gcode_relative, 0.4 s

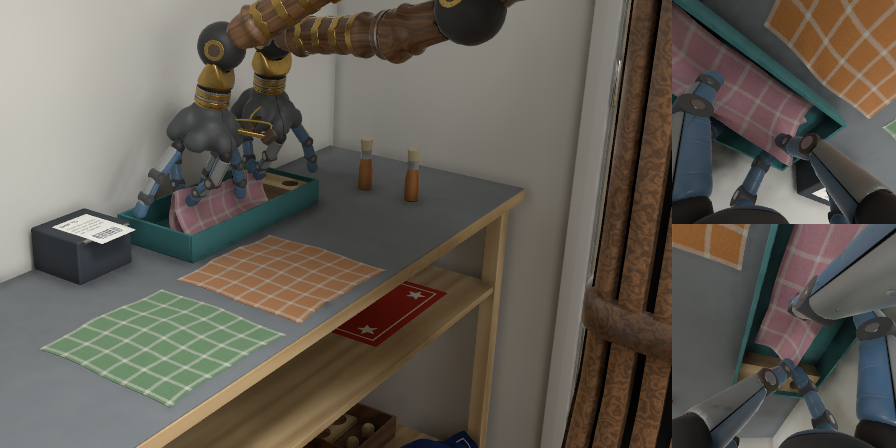R 780 -64 75, 18 -6 -98, 94 -27 19, 0, tips 0 8 175, 116 0 177, 0 26 176, -115 0 177. L 753 128 79, 17 11 -98, -99 1 -17, 0, tips 0 -4 174, 116 0 177, 0 -23 174, -116 0 177. Base. Camera -531 1216 700, 61 -70 -37, -75 -67 3

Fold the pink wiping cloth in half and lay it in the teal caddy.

T1 G91 G1 X16.3 Y3.2 Z-4.7 A0.5 B2.8 C0.0 S0.0
T2 G91 G1 X14.5 Y0.7 Z-1.5 A-0.2 B2.6 C0.6 S0.0
